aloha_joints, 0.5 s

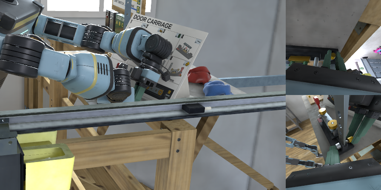R joints 129 43 -119 95 -25 49 -85, 505 -108 31, -15 78 -61, 98 19 0, 0. L joints 107 -5 -66 41 94 -97 -107, 566 -66 32, -32 -36 -88, 47 -86 18, 15. Torso joints 412. Base. Camera 674 -1553 555, -5 95 -31, 99 8 8
[1.870, -0.091, -1.154, 0.722, 1.639, -1.700, -1.863, 0.14, 2.249, 0.759, -2.075, 1.651, -0.429, 0.857, -1.489, 0.00, 0.412, 0.000, 0.000, 0.000]

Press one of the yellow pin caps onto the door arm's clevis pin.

[1.866, -0.087, -1.153, 0.738, 1.639, -1.699, -1.852, 0.00, 2.248, 0.758, -2.074, 1.650, -0.429, 0.856, -1.489, 0.00, 0.412, 0.000, 0.000, 0.000]
